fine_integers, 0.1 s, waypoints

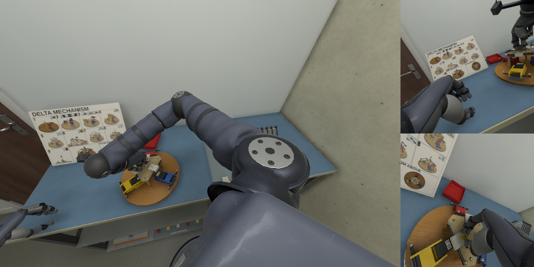R 501 -164 127, 0 -1 -100, 36 -93 1, 7, tips 5 37 123, 25 57 125, 11 60 125, -10 42 56, -22 41 51. L 612 144 101, -1 -47 -88, -68 65 -34, 20, tips 15 -30 124, 21 -64 126, 4 -64 125, -12 -65 122, -27 -67 110. Base. Head -55 46. Camera 96 -66 661, 40 -58 -72, -82 -57 0
50115,-16368,12659,30800,5677,27,681,531,3688,12259,2477,5716,12468,1086,6022,12526,-1028,4196,5634,-2162,4126,5127,61231,14378,10093,10466,-26888,6653,1981,1511,-2957,12440,2097,-6440,12555,407,-6436,12498,-1245,-6474,12168,-2747,-6682,10959,0,0,0,-9679,7981

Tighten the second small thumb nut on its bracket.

50239,-16317,12606,30812,5715,12,0,2685,6611,10887,2073,4339,11930,501,4151,11511,-1044,4259,5556,-2078,4026,5208,61246,14363,10185,10505,-26879,6687,1866,1509,-2965,12440,2093,-6408,12562,407,-6309,12497,-1248,-6628,12170,-2739,-6750,10955,9,0,8,-9599,7992
